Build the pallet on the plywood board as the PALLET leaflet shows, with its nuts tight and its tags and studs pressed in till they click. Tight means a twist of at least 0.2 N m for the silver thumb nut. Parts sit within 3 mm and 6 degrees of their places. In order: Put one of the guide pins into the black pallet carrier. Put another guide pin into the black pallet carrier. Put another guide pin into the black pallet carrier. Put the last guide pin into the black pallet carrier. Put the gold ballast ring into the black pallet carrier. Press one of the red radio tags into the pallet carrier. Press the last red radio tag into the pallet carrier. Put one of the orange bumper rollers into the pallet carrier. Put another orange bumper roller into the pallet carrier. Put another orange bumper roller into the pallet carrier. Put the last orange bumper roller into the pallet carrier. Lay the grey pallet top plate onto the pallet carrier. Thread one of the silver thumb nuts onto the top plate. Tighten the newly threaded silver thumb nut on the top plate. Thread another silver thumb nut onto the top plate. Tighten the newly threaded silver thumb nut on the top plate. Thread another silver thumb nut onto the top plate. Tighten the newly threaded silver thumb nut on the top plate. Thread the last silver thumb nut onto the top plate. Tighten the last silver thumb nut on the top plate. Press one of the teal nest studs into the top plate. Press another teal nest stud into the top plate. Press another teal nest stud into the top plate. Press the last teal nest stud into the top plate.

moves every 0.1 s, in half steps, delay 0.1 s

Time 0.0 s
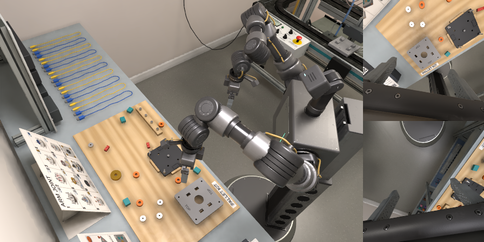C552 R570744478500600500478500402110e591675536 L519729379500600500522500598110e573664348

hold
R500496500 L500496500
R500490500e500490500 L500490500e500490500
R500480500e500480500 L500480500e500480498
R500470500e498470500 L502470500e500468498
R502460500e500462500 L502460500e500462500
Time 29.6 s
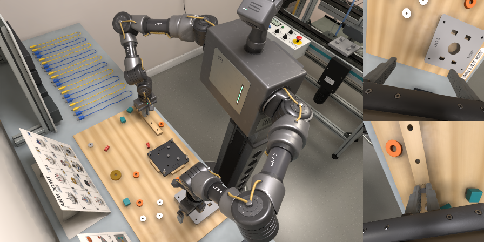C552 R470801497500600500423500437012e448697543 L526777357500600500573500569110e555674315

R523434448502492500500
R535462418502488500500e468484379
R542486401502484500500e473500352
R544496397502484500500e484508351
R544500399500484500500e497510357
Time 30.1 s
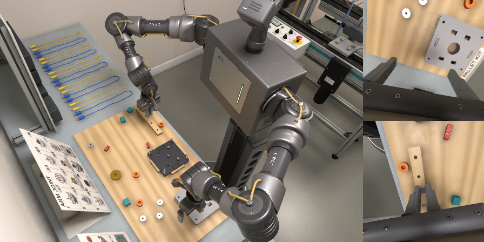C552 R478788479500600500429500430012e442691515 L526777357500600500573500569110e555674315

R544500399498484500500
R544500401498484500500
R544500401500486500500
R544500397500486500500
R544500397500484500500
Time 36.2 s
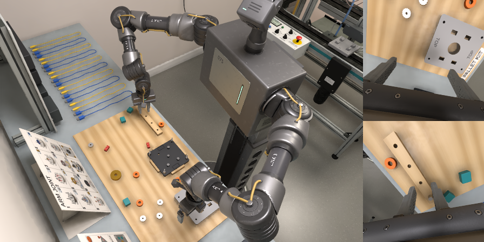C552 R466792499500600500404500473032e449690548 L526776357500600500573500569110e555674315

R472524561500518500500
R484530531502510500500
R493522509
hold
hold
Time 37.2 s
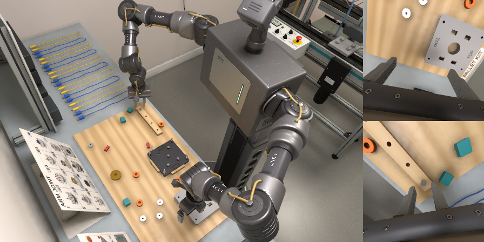C552 R462798508500600500402500482032e453691556 L526776357500600500573500569110e555674315

R502538502
R500536502
R500524502
hold
hold
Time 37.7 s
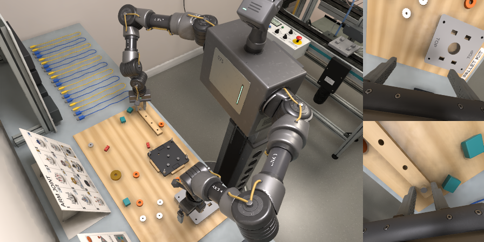C552 R462805508500600500402499482032e453695555 L526776357500600500573500569110e555674315

R500498500500500500468
hold
R500500500
hold
hold
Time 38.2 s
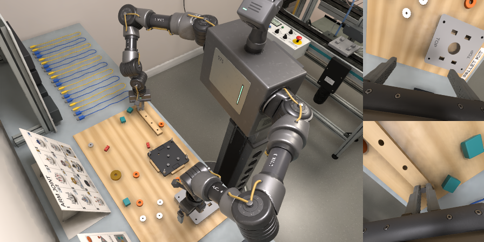C552 R462805508500600500402499482012e453695555 L526776357500600500573500569110e555674315

hold
R500480500
R502458498
R506430487
R514416470
R525434438e465466436
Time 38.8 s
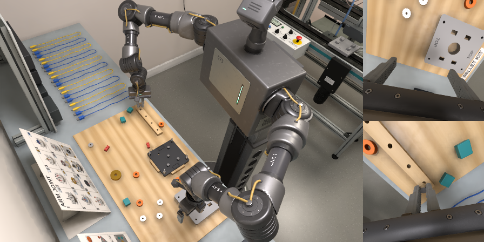C552 R463793505499600499402499482012e452689556 L526776357500600500573500569110e555674315

R537466410e451490388
R541490393
R543498391
R543500391
R545498392
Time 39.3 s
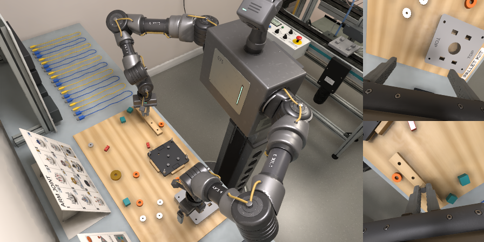C552 R473789480499600500402499482012e442690524 L526777356500600500573500569110e555674315

R547498392
R545500392e506506360
R543500391
R543500391
R543506395
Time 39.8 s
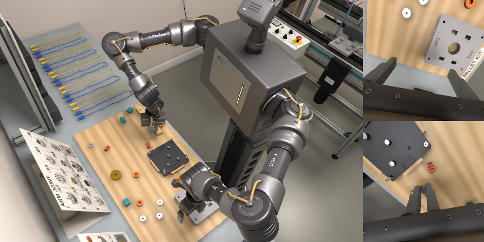C552 R483788455499600500402499482012e443692495 L526777357500600500573500569110e555674315

R541516403
R527538433
R512554468
R503546493
R500524502
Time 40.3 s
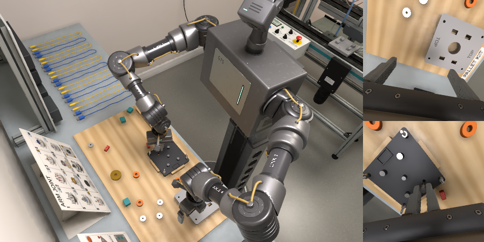C552 R491797438500600500402500482012e451701475 L526777356500600500573500569110e555674315

R498508502
hold
hold
hold
hold
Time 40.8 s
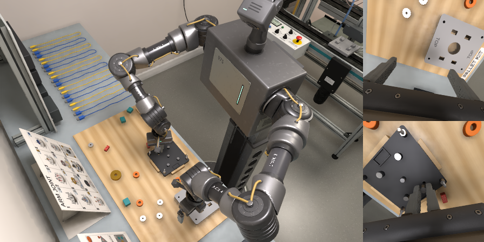C552 R491799438499600500402499482012e451702475 L526777357500600500573500569110e555674315

hold
R498502500502500500500
R498506500
R500510500
R500512500
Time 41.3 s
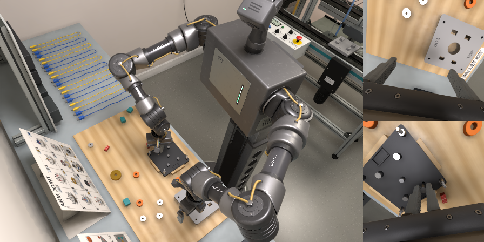C552 R490799438500600501402500482012e451702475 L526776357500600500573500569110e555674315

R500512500
R500512502
R500512502
R500512500
R500512500
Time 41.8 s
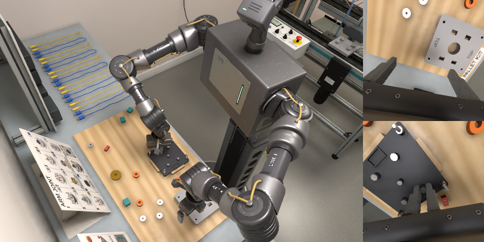C552 R490803438500600501402500482012e452705475 L526776357500600500573500569110e555674315

R500512500
R500508500
R500504500
hold
hold
R500502500500500498514
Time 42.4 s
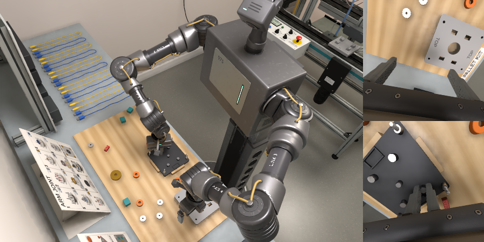C552 R490805438500600501402500482012e452706475 L526776357500600500573500569110e555674315

R500500500500500498510
hold
hold
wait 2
R500500500500500500503
hold
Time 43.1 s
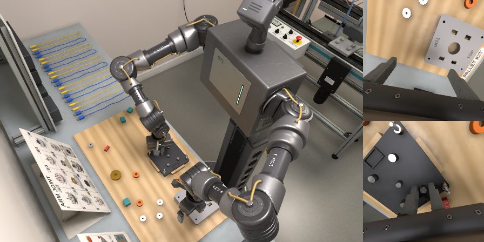C552 R490805438500600500402500482022e452706476 L526777357500600500573500569110e555674315

R500490502
R500470502e495472493
R489450494500500500507
R464440477
R438448461500500500510
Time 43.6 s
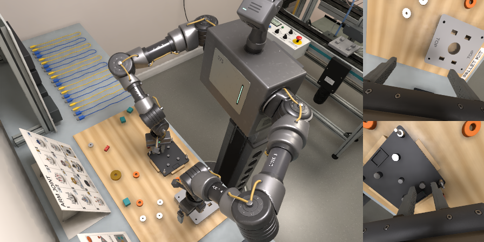C552 R487796436500600500402500482032e450698475 L526776357500600500573500569110e555674315

R415470446
R403490441500500500510
R398500438
R398500436500500502510
R400500438
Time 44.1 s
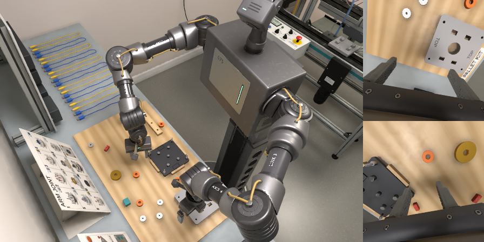C552 R466792423501600501402501482059e450693473 L526777357500600500573500569110e555674315

R402504437500500500509
R405512441
R422526453
R456538474498500502500
R484540490
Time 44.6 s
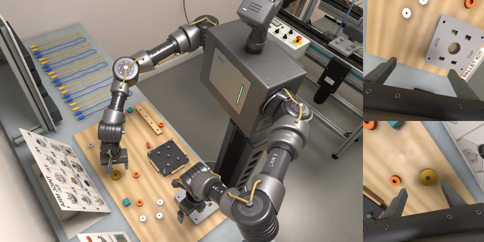C552 R443797408501600501402501482071e459696459 L526777357500600500573500569110e555674315

R498524500
hold
hold
hold
hold
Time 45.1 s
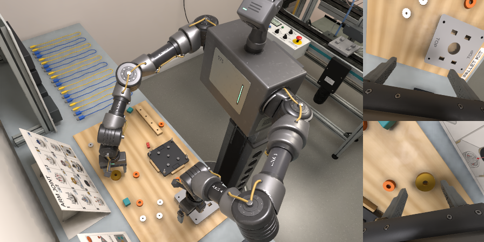C552 R443800408500600500402500482071e460698458 L526776357500600500573500569110e555674315

hold
R496510503
R494522503
R494534503
R496540501
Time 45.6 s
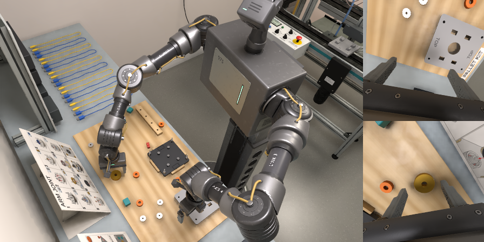C552 R442804409500600500402500482071e462701457 L526776357500600500573500569110e555674315

R498538500
R500530500
R500516500
hold
hold
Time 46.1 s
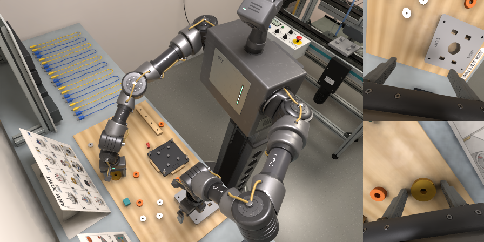C552 R442810409500600500402500482071e465706455 L526776357500600500573500569110e555674315

R500498500500500500460
R500498500500500500460
R500500500500500500460
R500500502500500500460
R502500502500500500460
R500500500500500500490
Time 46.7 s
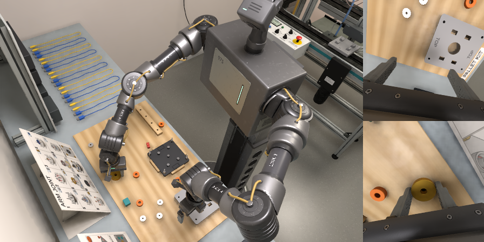C552 R442810409500600500402500482049e465706455 L526777357500600500573500569110e555674315

R500500500500500500490
R500500500500500502490
hold
R500500500500500500500
hold
hold
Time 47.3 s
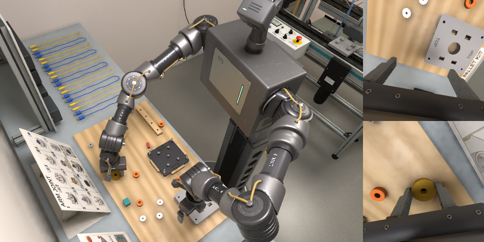C552 R442810409500600500402500482049e465706455 L526777357500600500573500569110e555674315

hold
hold
R500480500
R502456502
R511424506
R530412512500498500500
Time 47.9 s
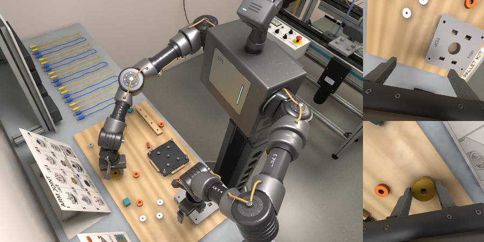C552 R442804409500600500402500482049e462703457 L526777357500600500573500569110e555674315

R560428526
R588458538500496498500
R605482543500494498500e475486540
R607494543500494498500e487494522
R612500544502494498500e494506515
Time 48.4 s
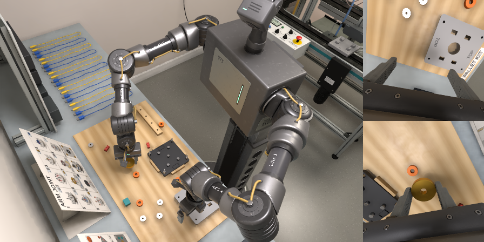C552 R464792418499600499402499478049e452692469 L526776357500600500573500569110e555674315

R610500545e499514506
R610500545500496500500e504516497
R610500547500494500500
R610502545
R605508543502494498500
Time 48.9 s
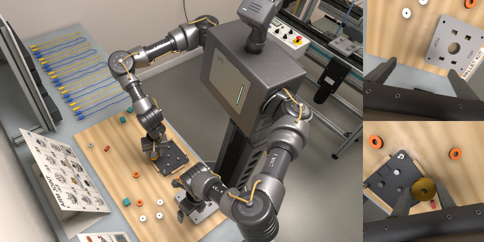C552 R488792428499600499403499474049e452695469 L526776357500600500573500569110e555674315

R577528531
R545544518
R519540507
R505522503
hold
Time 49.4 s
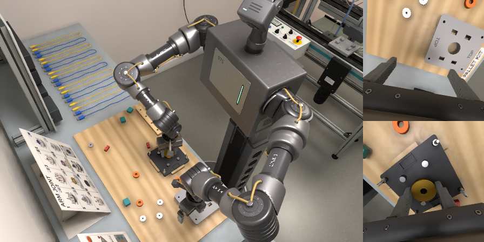C552 R502800434500600500404500472049e457705465 L526777357500600500573500569110e555674315

hold
hold
hold
hold
R500500500
R500502500
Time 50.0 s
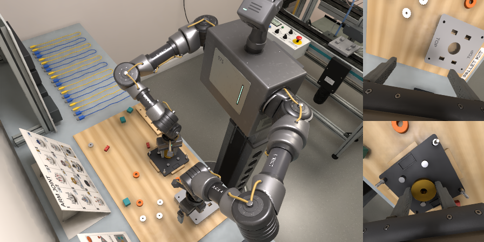C552 R502800434500600500404500472049e457705465 L526777357500600500573500569110e555674315

R502506500
R502508500
R500510502
R500510502
R500512502
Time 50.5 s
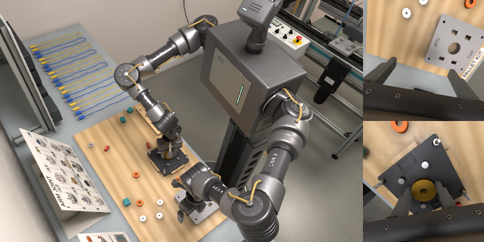C552 R502802434500600500404500472049e458707466 L526777357500600500573500569110e555674315

R500512500
R500512500
R500508500
R500504500
hold
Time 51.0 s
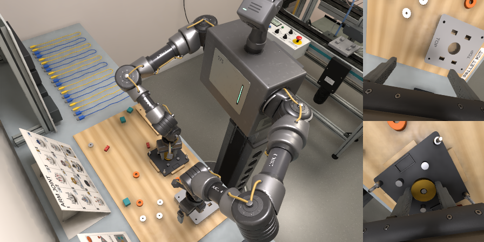C552 R502805434500600500404500472049e458708466 L526776357500600500573500569110e555674315

hold
R500502500500500502515
R500502500500500502509
hold
hold
R500498500500500500504
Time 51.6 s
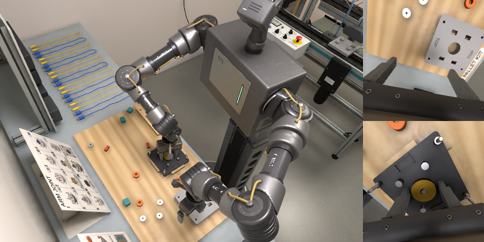C552 R502805434499600500404500472058e458709465 L526777357500600500573500569110e555674315

hold
hold
hold
R500496500
R500478500
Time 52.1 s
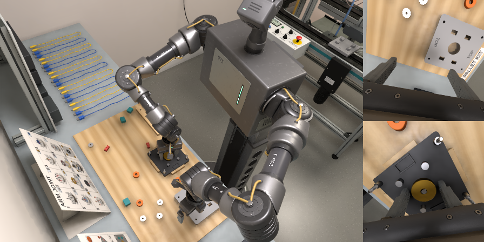C552 R502805434500600500404500472062e458708465 L526777357500600500573500569110e555674315

R495458505500500500493
R476440518
R453438535500498500482
R427460551
R412486563500496498489e452464598
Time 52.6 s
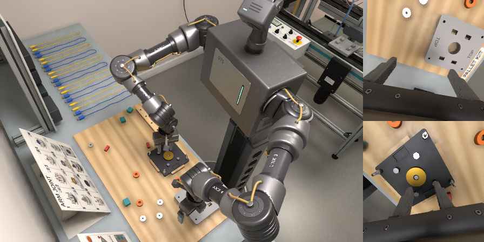C552 R494792440499600500404499471044e451698474 L526777356500600500573500569110e555674315

R407506566e459478607
R414514559500498500500
R445530538
R476538518
R494526503
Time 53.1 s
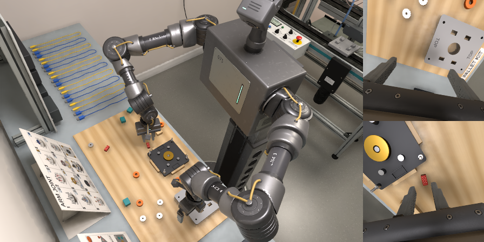C552 R477798452500600500405500470033e444697493 L526776357500600500573500569110e555674315

hold
R500500500
hold
hold
R500506500500498500500
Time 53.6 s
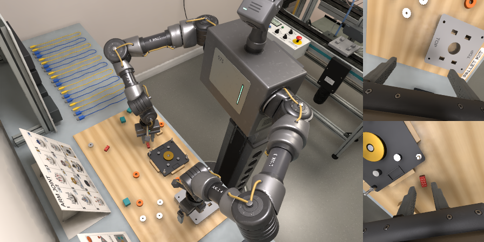C552 R476799452500600500405500470033e445698493 L526776357500600500573500569110e555674315

R500516500
R502530500
R500538502
R500540502
R500534500
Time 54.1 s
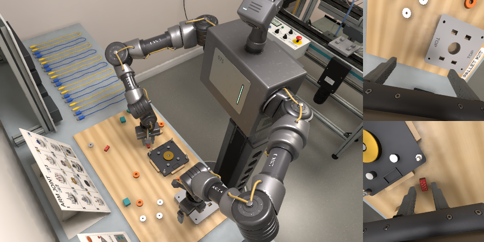C552 R476806452500600500405500469033e446704493 L526777357500600500573500569110e555674315

R500522500
R500508500
hold
R502500500500500500467
R500500500
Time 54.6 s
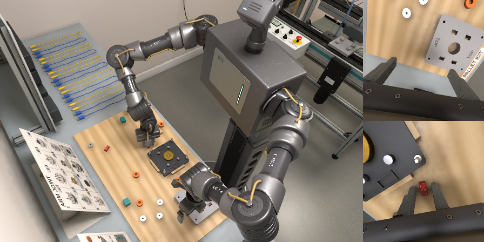C552 R476809452500600500405500469033e447706493 L526777357500600500573500569110e555674315

hold
hold
hold
hold
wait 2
R500478500
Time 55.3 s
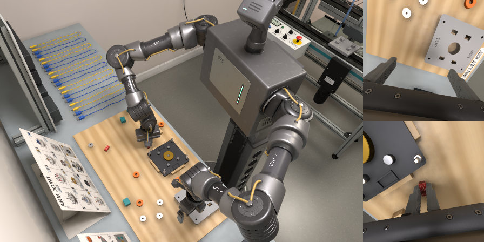C552 R476809452500600500405500469013e447706493 L526777357500600500573500569110e555674315

R502454500
R504424499500506500500
R508412499500514500500
R512430496500526500500
R516464496500534498500e498476488
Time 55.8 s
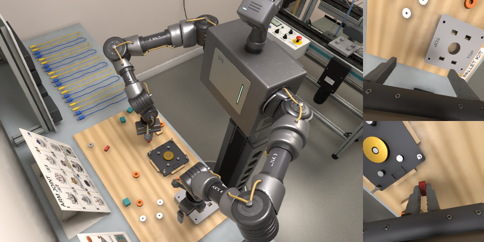C552 R478792452499600499402499478013e444695493 L526776357500600500573500569110e555674315

R518488495500540500500
R520498495500540500500
R519500493500540500500
R519500493500540500500
R520500495500540500500
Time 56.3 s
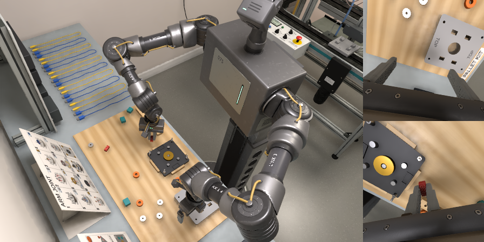C552 R482791450500600500401500513013e445695490 L526777357500600500573500569110e555674315

R520500495500540500500
R518500495500540500500
R519500493500540500500
R519500493500540500500
R520500495500540500500
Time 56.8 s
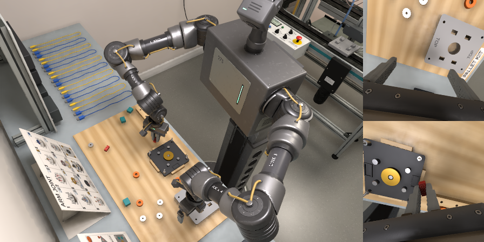C552 R487791449500600500412500547013e446698486 L526777357500600500573500569110e555674315

R520500495500540500500e503494479
R518500495500540500500e506480469
R517502493500540500500e506486471
R518510495500538498500e508504483
R514534496500528498500e511530492
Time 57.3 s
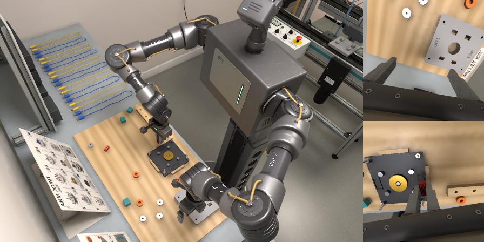C552 R492792447500600500434500575013e448697480 L526777357500600500573500569110e555674315

R506554499500514500500e512546500
R502546502500506500500
R500524500
hold
hold
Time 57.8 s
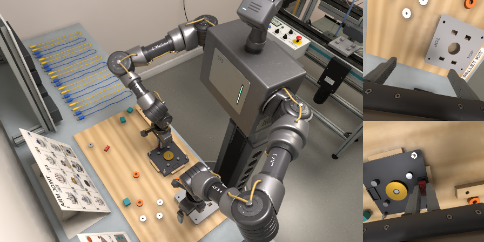C552 R493800447500600500439500579013e450704480 L526776357500600500573500569110e555674315

hold
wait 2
R500502500
R500504500
R500508500
R500510500
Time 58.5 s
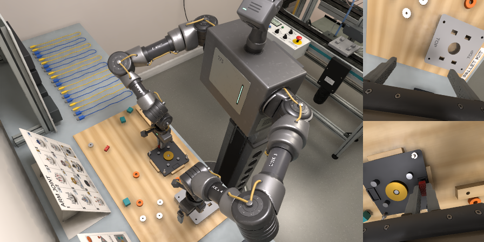C552 R493801447500600500439500579013e450704480 L526777357500600500573500569110e555674315

R500512502
R500512502
R498512500
R498512500
hold
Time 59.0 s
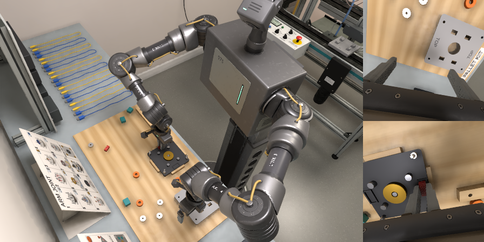C552 R493803447500600500439500579013e450706481 L526776357500600500573500569110e555674315

hold
hold
R500506500
R502492500
hold
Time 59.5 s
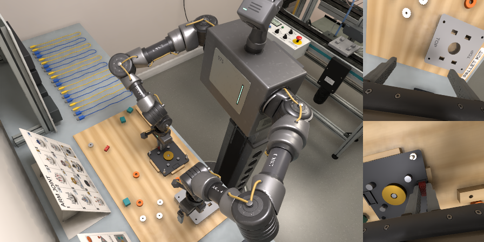C552 R493804447500600500439500579013e450706481 L526777357500600500573500569110e555674315

R502492500
hold
hold
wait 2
R500494500
R500496500
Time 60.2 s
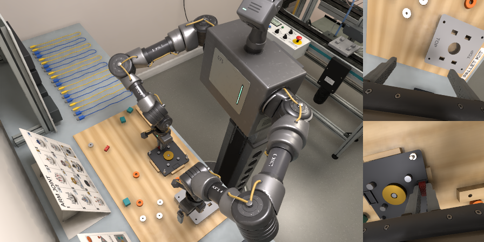C552 R493803447500600500439500579013e450706480 L526776357500600500573500569110e555674315

R500502500
R502508500
R500506502500500498500
hold
hold
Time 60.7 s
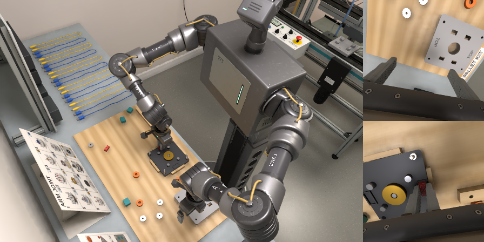C552 R493804447501600499439501579013e450707482 L526776357500600500573500569110e555674315

R500504500
R502506500500500498500
hold
hold
hold
